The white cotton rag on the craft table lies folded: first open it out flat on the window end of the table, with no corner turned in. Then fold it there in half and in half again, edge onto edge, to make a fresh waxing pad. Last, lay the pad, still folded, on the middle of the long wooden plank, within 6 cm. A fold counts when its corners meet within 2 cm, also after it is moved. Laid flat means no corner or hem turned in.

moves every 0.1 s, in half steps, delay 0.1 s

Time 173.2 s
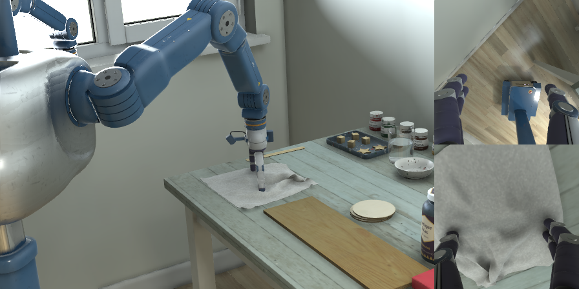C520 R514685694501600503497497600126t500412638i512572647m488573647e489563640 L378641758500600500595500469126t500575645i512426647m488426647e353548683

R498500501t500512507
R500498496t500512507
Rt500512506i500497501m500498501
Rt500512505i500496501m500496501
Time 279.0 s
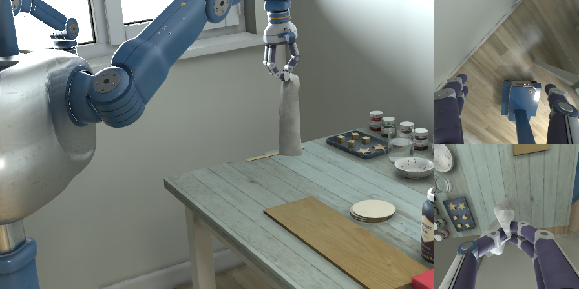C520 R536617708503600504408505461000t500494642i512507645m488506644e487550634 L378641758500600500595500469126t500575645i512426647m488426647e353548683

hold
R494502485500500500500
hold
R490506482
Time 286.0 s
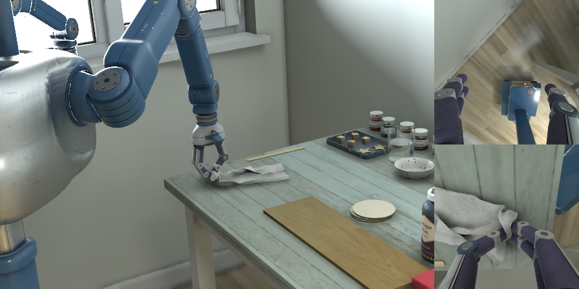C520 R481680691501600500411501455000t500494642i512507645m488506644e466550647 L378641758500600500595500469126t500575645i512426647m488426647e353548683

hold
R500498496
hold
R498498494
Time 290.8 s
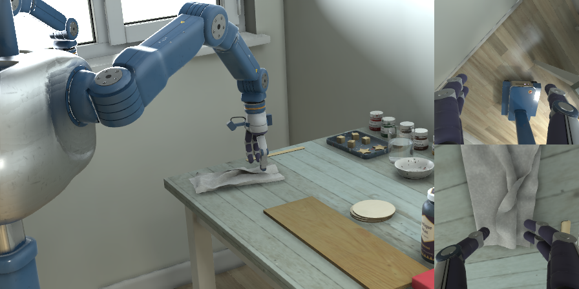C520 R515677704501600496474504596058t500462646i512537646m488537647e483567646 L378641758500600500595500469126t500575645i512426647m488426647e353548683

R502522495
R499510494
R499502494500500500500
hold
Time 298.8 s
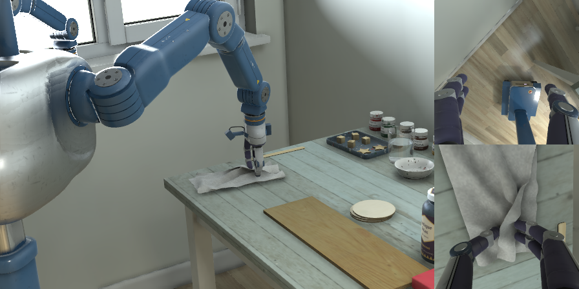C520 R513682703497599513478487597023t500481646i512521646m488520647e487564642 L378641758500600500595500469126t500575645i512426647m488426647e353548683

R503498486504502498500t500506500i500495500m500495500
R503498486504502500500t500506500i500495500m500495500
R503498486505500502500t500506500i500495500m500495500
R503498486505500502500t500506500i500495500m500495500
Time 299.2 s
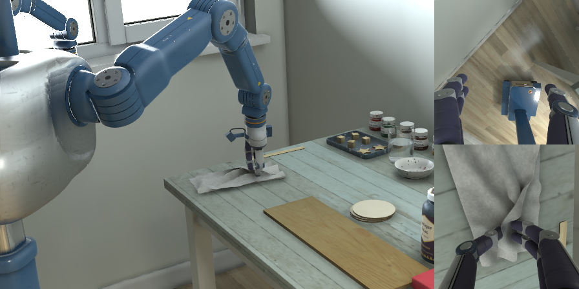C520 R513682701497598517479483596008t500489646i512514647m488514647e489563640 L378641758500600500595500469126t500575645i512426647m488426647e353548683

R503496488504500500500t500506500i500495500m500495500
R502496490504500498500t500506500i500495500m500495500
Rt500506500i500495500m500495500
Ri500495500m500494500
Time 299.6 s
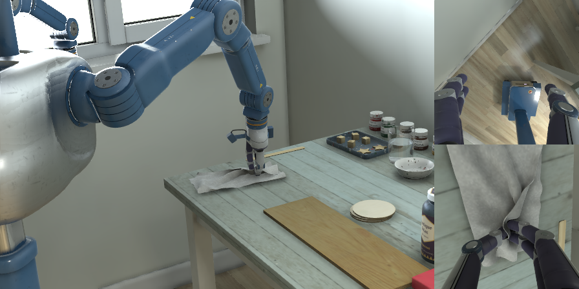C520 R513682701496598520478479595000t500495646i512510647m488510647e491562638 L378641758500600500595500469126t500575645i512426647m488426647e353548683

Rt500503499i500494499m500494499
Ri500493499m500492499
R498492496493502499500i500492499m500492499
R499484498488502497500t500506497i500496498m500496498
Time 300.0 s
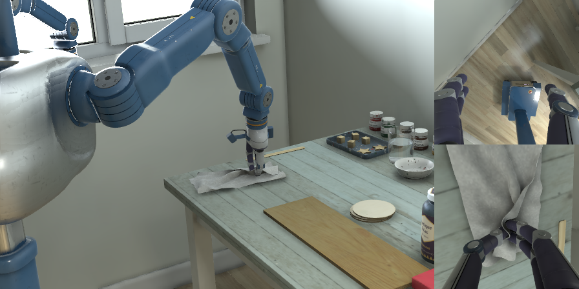C520 R513682701496598520478479595000t500495647i512507648m488507648e491562637 L378641758500600500595500469126t500575645i512426647m488426647e353548683

R498476501481500495500t500510495i500493496m500493496
R498472501478500494500t500514493i500490495m500490495
R498476501478500494500t500515493i500489495m500489495
R500482500483500496500
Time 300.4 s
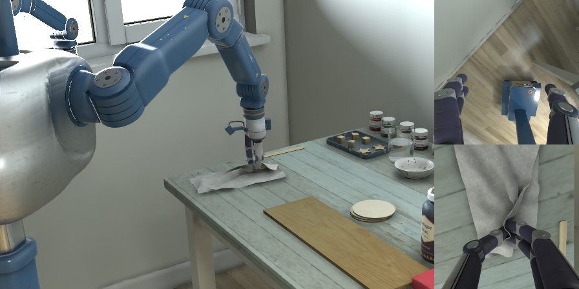C520 R513678701499600506478494597000t500496646i512506647m488505647e487561641 L378641758500600500595500469126t500575645i512426647m488426647e353548683

R499488498
hold
hold
R501498493
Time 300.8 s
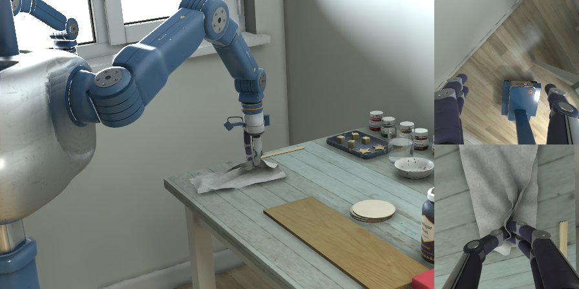C520 R513676702500600500478500598000t500496646i512506647m488505647e484562644 L378641758500600500595500469126t500575645i512426647m488426647e353548683

hold
hold
R499494494499496498500
R500488496499488498500
R500482496500480500500
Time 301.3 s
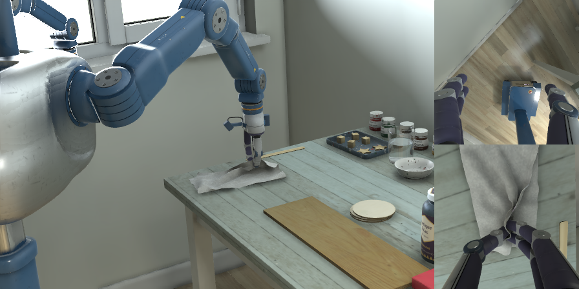C520 R513676702500600500477500597000t500496646i512506647m488505647e484562644 L378641758500600500595500469126t500575645i512426647m488426647e353548683

R500480496500474500500
R499478498500472500500
R498480501499470498500
R497484503499472498500
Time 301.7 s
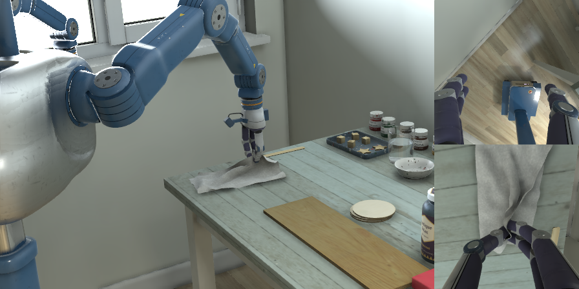C520 R513673702500600500462500593000t500496646i512506647m488505647e484560643 L378641758500600500595500469126t500575645i512426647m488426647e353548683

R497488508500474500500
R497492508500478500500
R497494503500484500500
R497496499500492500500
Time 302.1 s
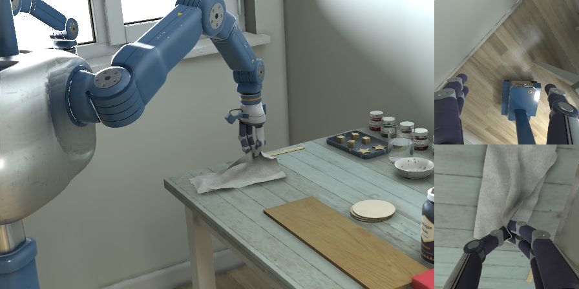C520 R512670705500600500444500583000t500497646i512506647m488505647e482560644 L378641758500600500595500469126t500575645i512426647m488426647e353548683

hold
hold
hold
hold
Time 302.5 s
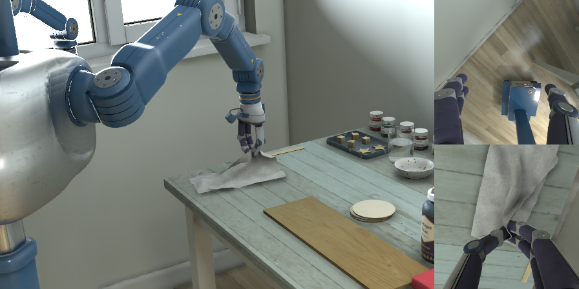C520 R512670706500600500439500579000t500497646i512506647m488505647e482560644 L378641758500600500595500469126t500575645i512426647m488426647e353548683

hold
hold
hold
R500498496499492498500
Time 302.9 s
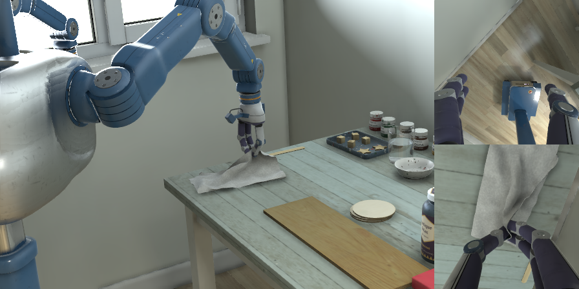C520 R512670706500600500439500579000t500497646i512506647m488505647e482560644 L378641758500600500595500469126t500575645i512426647m488426647e353548683

R499502498499482498500
R498504501500474500500
R498504501500468500500
R498504501500466500500
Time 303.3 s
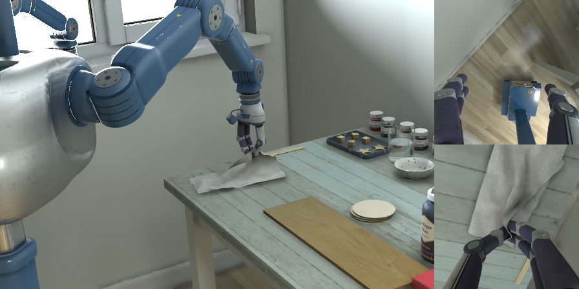C520 R512671706500600500430500572000t500497646i512506647m488505647e482561645 L378641758500600500595500469126t500575645i512426647m488426647e353548683

R498504501500464500500
R496504502501464497500
R497506503501466497500
R499506503500466500500
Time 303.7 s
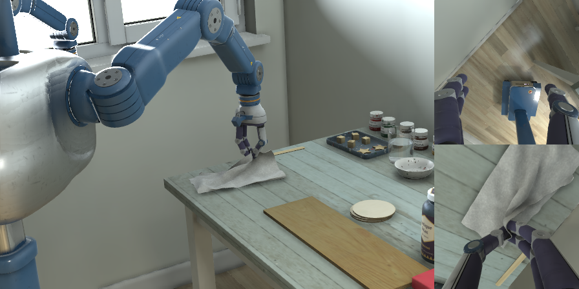C520 R511673708501600500414500551000t500497646i512506647m488505647e481563646 L378641758500600500595500469126t500575645i512426647m488426647e353548683

R499504503500464500500
R498504501500464500500
R496504502500466500500
R498502501499472498500
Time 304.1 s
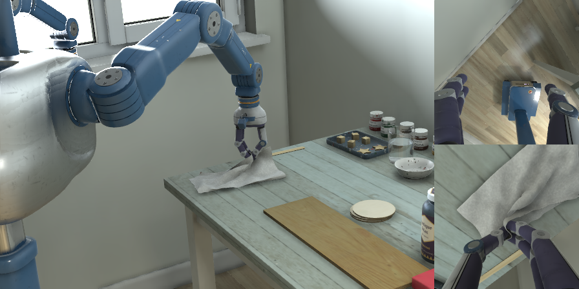C520 R511674710500600500403500526000t500497646i512506647m488505647e480565648 L378641758500600500595500469126t500575645i512426647m488426647e353548683

R497502499499478498500
R498500496502488499500
hold
hold
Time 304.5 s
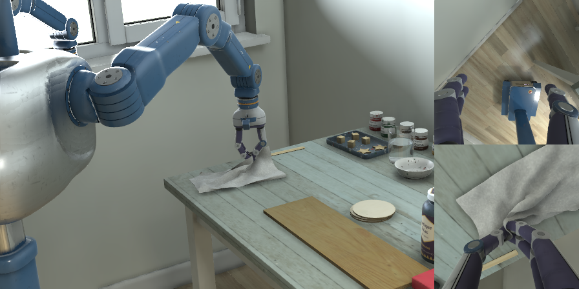C520 R510675711501600500400501509000t500497646i512505647m488505647e480567649 L378641758500600500595500469126t500575645i512426647m488426647e353548683

hold
R501502493500508500500
R500506491501518502500
R499510492501526502500
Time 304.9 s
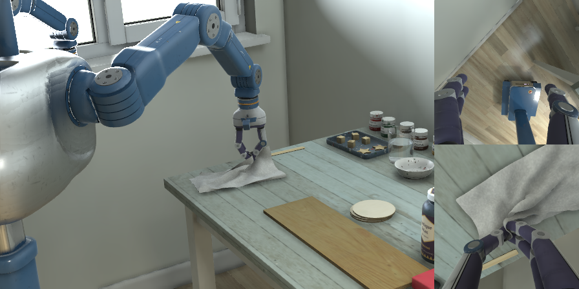C520 R511675711500600501401500512000t500497646i512505647m488505647e480567648 L378641758500600500595500469126t500575645i512426647m488426647e353548683

R499510492501530502500
R499512492502534504500
R500514491502536504500
R500514491502536504500
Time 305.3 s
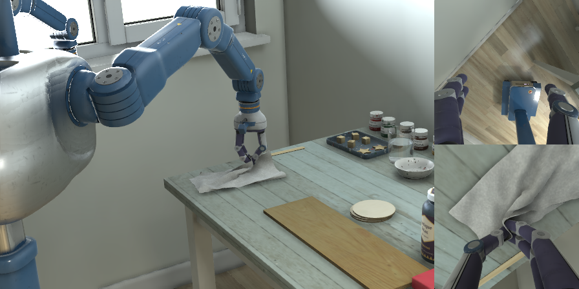C520 R510678711498600502405498532000t500497646i512506647m488505647e481569649 L378641758500600500595500469126t500575645i512426647m488426647e353548683

R499512492502532504500
R499510492501528502500
R499506492501522502500
R499502492
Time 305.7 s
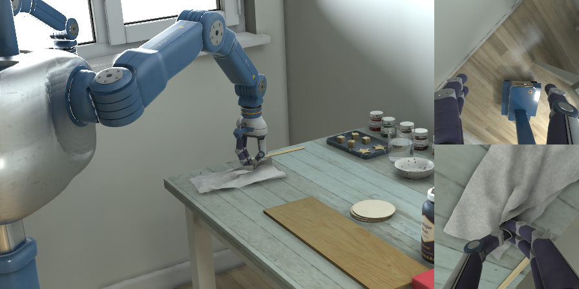C520 R510681710496600503415495552000t500497646i512506647m488505647e482571649 L378641758500600500595500469126t500575645i512426647m488426647e353548683

hold
R499498494
hold
hold
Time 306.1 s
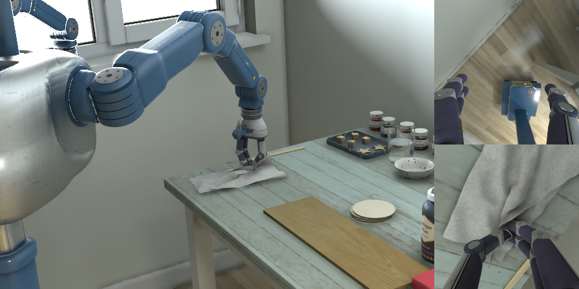C520 R510682710495600503419494558000t500497646i512506647m488505647e482571649 L378641758500600500595500469126t500575645i512426647m488426647e353548683

hold
R502498490499506498500
R503498486501510497500
R504496483502514499500
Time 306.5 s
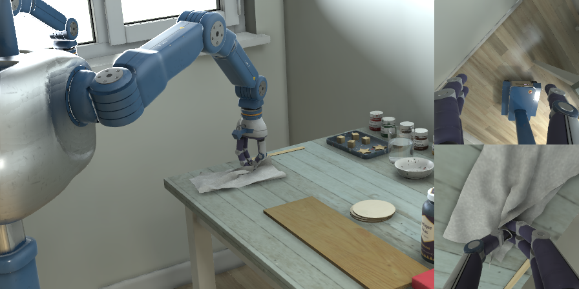C520 R510682710495600503419494558000t500497646i512506647m488505647e482571649 L378641758500600500595500469126t500575645i512426647m488426647e353548683

R506496480500516500500
R507496482500514500500
R504496485500512500500
hold
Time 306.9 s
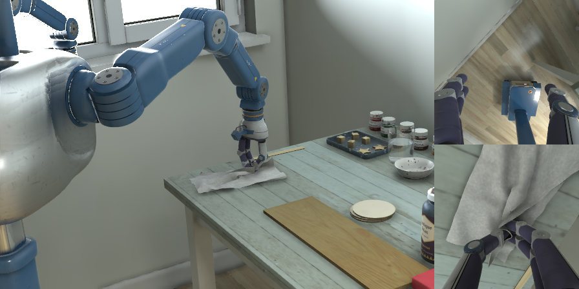C520 R512682707496600504426494567000t500497646i512506647m488505647e484569647 L378641758500600500595500469126t500575645i512426647m488426647e353548683

hold
hold
R499498494499494498500
R499498494499484498500
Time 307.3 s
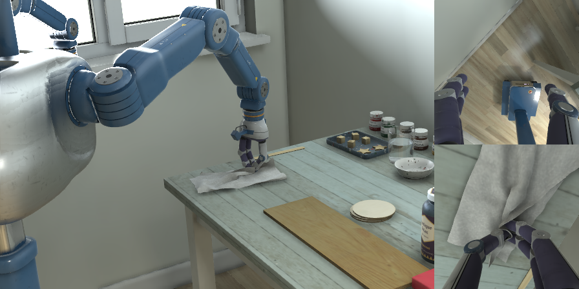C520 R512682707496600504428494569000t500497646i512506647m488505647e484569647 L378641758500600500595500469126t500575645i512426647m488426647e353548683

R499498494500476500500
R498498494500470500500
R498498494500468500500
R498498494500468500500
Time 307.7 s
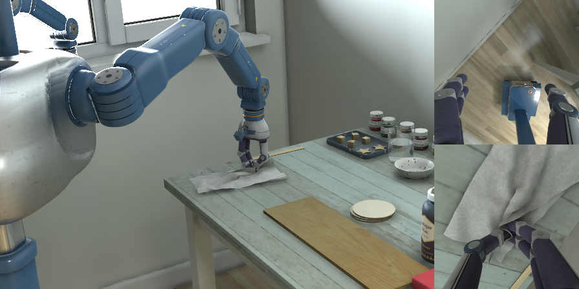C520 R512682707496600503419494558000t500497646i512506647m488505647e484569647 L378641758500600500595500469126t500575645i512426647m488426647e353548683

R499498494499474498500
R499498494501482497500
R499496494502490499500
R499496494500496500500
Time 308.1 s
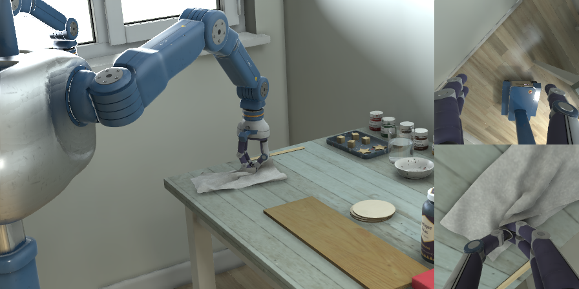C520 R511683707496600502408495538000t500497646i512506647m488505647e483570647 L378641758500600500595500469126t500575645i512426647m488426647e353548683

hold
hold
R493498499498510496500
R488498503498518494500t500508495i500494496m500493496
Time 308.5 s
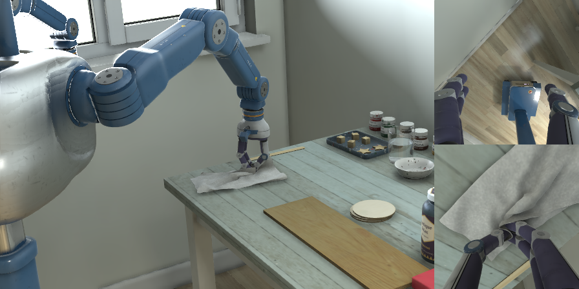C520 R511682707495600502407495536000t500497646i512505647m488505647e483570647 L378641758500600500595500469126t500575645i512426647m488426647e353548683

R487498506498526496500t500495498i500504498m500504498
R492498506499534498500t500483499i500514499m500514499
R495498504499538498500t500480500i500516500m500517500
R499496503501538497500t500483501i500514501m500515501
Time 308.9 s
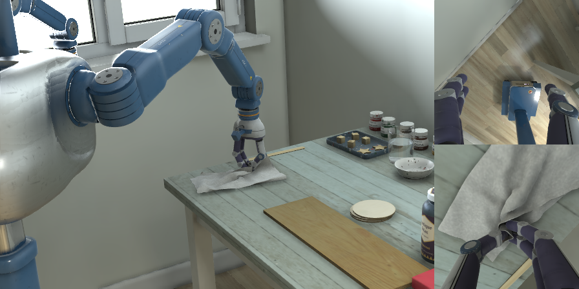C520 R509683709498600501415497553000t500492645i512509645m488509646e481570649 L378641758500600500595500469126t500575645i512426647m488426647e353548683

R502496499501536497500t500492501i500507501m500507501
R504496498500536500500t500498500m500502500
R506498498500538500500
R506498498500538500500
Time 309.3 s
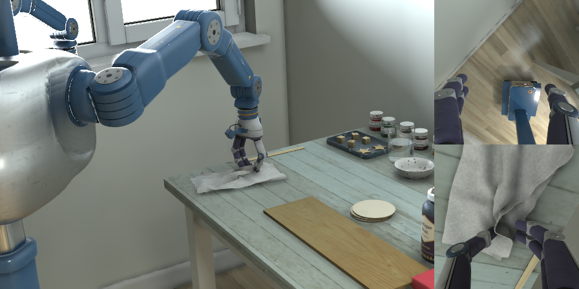C520 R509682711499600502433498574029t500476646i512522647m488522647e480571650 L378641758500600500595500469126t500575645i512426647m488426647e353548683

R506498498500536500500
R506496498500534500500
R505496496502522499500
R501496493502508499500
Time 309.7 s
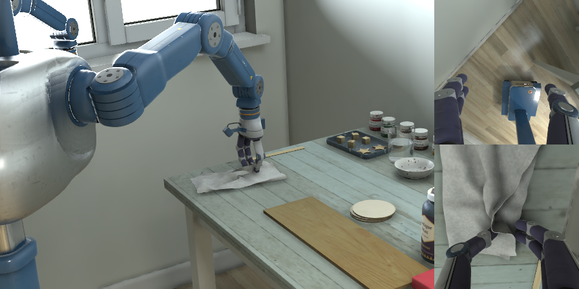C520 R511683712499600502455498590028t500477645i512522647m488522646e480572650 L378641758500600500595500469126t500575645i512426647m488426647e353548683

hold
hold
R499498492499494498500
R497498493499486498500
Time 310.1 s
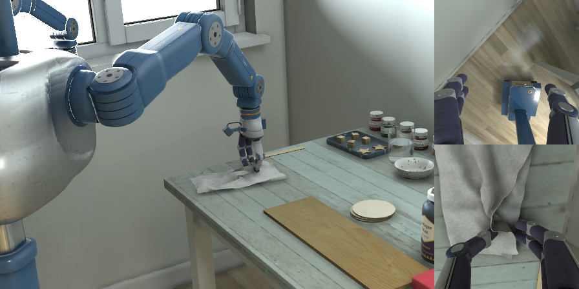C520 R511682711499600503459497591028t500477645i512522647m488522646e481572650 L378641758500600500595500469126t500575645i512426647m488426647e353548683

R496496491499476498500
R495496489498470496500
R494496487497470497500
R494498487497468497500
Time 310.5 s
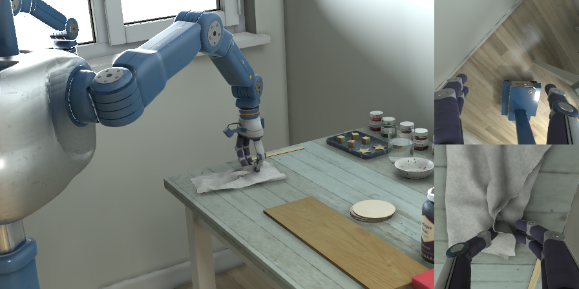C520 R510682711500600502444499583028t500477645i512522647m488522646e480571650 L378641758500600500595500469126t500575645i512426647m488426647e353548683

R494498487498468496500
R494498487498468496500
R495496489497468499500
R495496489497470499500
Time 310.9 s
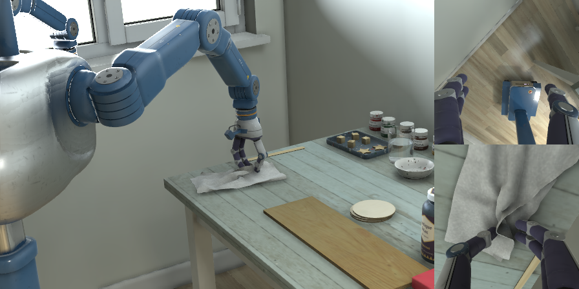C520 R509683709502600500426502568028t500477645i512522647m488522646e479570650 L378641758500600500595500469126t500575645i512426647m488426647e353548683

R496496491497476499500
R498498490499482498500
R499502492499490498500
R499504494
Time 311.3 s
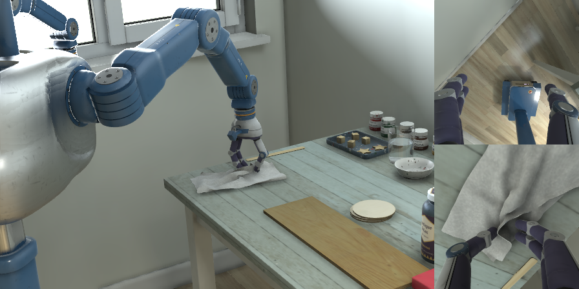C520 R508683708503600499415503552028t500477645i512522647m488522646e479569650 L378641758500600500595500469126t500575645i512426647m488426647e353548683

R499504494
R499502494
R499502494
hold
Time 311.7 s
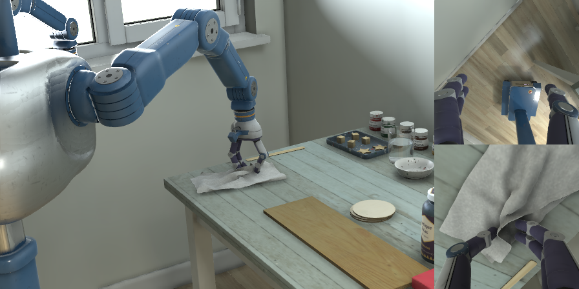C520 R508683708503600499414503551027t500477645i512522646m488521646e479570650 L378641758500600500595500469126t500575645i512426647m488426647e353548683

hold
R506502489t500494500i500507500m500508500
R510502487500500500500i500508500m500510500
Ri500508500m500510500
R503502492i500506501m500507501
